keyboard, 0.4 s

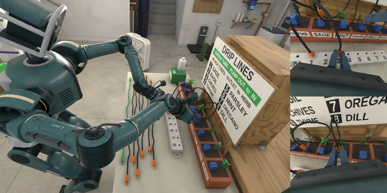R 265 513 507, 79 55 27, 32 0 -95, 11. L 171 580 609, 81 56 -20, -24 0 -97, 11. Base. Camera 1435, 4 64 77, 100 -6 0

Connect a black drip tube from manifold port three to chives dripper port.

R> f12 x11 L> f12 x11
